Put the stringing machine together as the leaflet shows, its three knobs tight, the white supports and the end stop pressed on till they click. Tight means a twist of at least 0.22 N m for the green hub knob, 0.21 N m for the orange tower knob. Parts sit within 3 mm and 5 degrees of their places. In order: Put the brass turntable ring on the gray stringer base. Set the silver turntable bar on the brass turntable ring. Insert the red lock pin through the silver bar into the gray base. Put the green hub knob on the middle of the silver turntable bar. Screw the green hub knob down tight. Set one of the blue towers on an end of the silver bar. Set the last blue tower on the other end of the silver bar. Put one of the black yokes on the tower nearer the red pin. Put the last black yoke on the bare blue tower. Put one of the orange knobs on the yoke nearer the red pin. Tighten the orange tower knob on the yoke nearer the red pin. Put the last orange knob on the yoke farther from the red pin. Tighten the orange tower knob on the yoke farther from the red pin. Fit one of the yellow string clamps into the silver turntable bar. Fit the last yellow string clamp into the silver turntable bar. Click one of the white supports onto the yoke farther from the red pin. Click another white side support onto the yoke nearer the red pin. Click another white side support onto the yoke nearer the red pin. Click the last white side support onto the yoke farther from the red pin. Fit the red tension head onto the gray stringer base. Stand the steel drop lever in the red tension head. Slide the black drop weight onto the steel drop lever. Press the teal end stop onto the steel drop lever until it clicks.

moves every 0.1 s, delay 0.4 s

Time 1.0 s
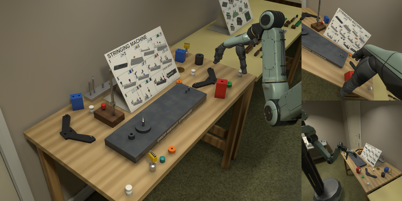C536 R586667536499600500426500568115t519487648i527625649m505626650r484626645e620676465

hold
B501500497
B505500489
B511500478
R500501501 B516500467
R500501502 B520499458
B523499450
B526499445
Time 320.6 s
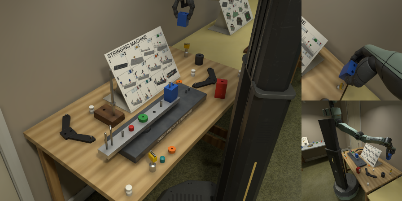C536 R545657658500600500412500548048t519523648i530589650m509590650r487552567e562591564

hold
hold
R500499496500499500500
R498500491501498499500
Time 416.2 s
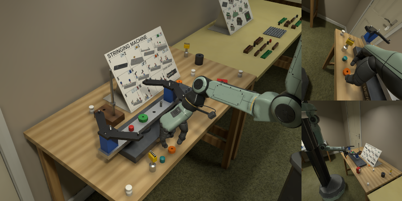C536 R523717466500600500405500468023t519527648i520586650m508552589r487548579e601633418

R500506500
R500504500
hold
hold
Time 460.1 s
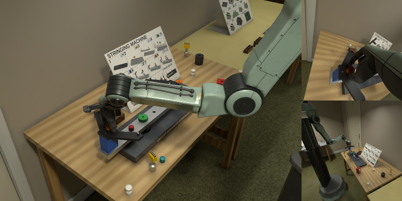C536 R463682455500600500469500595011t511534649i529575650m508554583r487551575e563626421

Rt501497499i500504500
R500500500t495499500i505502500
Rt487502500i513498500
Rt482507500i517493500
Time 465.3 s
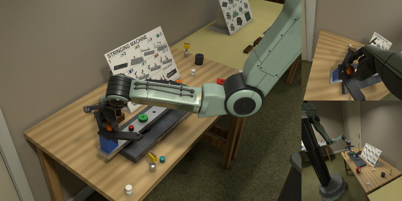C536 R464683454500600500469500595001t502541648i538568650m508554583r487551575e563626421

Rt514506498i492496497
Rt513507497i492494497
Rt512508498i493493498
Rt510509498i495492498
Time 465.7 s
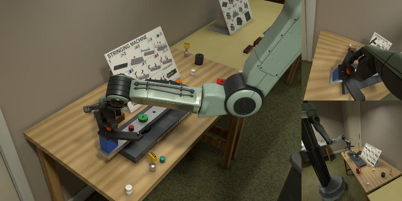C536 R464683454500600500469500595005t505538649i535572650m508554583r487551575e563626421

Rt505500500i496500500
Rt503497500i498503500
Rt501496499i499504499
Rt496498499i504502499
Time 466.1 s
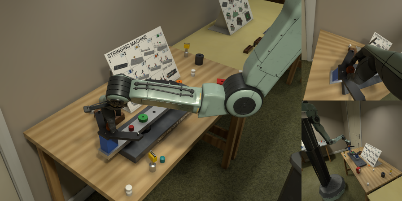C536 R464683455500600500469500595013t518533649i523577650m508554583r487551575e563626421

Rt488501500i511499500
Rt483506500i517494500
Rt484510500i516491500
Rt492510500i508491500
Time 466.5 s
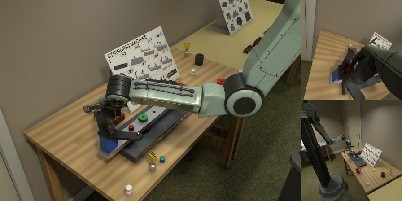C536 R463683455500600500469500595017t521531648i520581650m508554583r487551575e563626421

Rt500510499i499491499
Rt507510499i494491498
Rt508510499i494492498
Rt508506500i495495499
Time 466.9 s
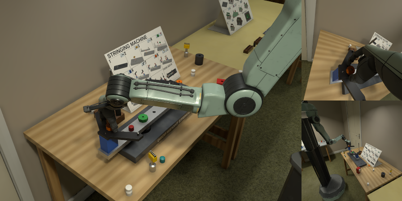C536 R463683455500600500469500595010t504535648i539576650m508554583r487551575e563626421

Rt509505499
Rt511505499i494496498
Rt512505498i493496497
Rt513506498i492496497
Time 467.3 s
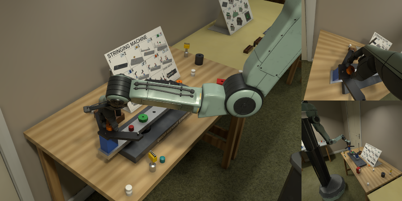C536 R464683454500600500469500595001t502541648i538569650m508554583r487551575e563626421

Rt513507498i492495497
Rt513509498i492494498
Rt511510498i493492498
hold
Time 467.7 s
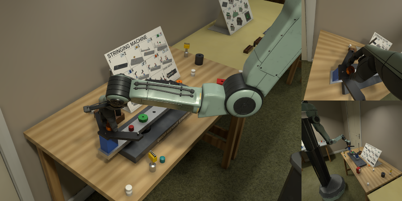C536 R463683454500600500469500595009t508536648i532574650m508554583r487551575e563626421

Rt503499499i498501499
Rt501496499i500504499
Rt499497499i502504499
R500500500t492499500i509501500
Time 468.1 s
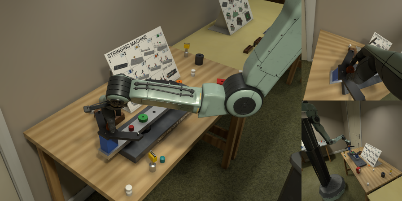C536 R464683455500600500469500595013t520533649i521578650m508554583r487551575e563626421

Rt484504500i515496500
Rt482509500i516491500
Rt488510500i511491500
Rt497510500i502491500
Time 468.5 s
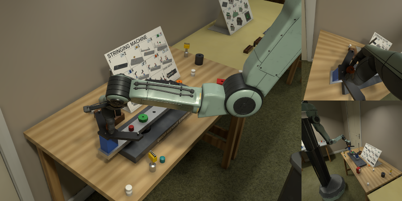C536 R463683455500600500469500595018t521530648i521581649m508554583r487551575e563626421

Rt505510500i496491499
Rt509510499i494491498
Rt509506499i495494498
Rt509505499i495495498
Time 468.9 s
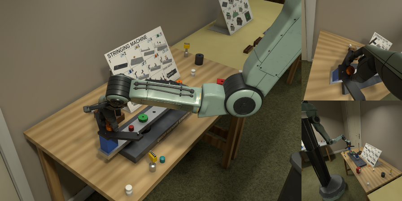C536 R463683455500600500469500595007t501537648i540574650m508554583r487551575e563626421

Rt510505499i494496498
Rt511505499i493496498
Rt513506498i493496497
Rt513506498i492495497
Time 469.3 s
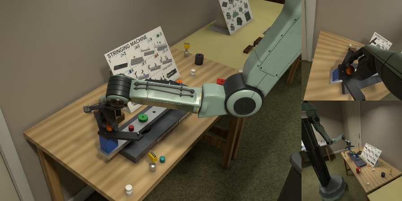C536 R464683454500600500469500595001t503541648i538569650m508554583r487551575e563626421

Rt513508497i492494497
Rt512509498i493492498
Rt510510498
Rt504501500i497500500
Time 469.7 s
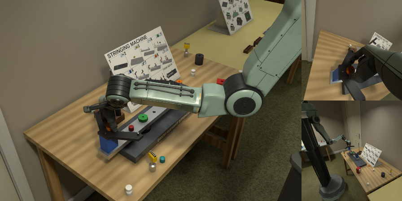C536 R463683455500600500469500595009t508536648i532574650m508554583r487551575e563626421

Rt503498499i499503499
Rt501497499i500504499
Rt495498500i505502500
Rt487502500i512498500
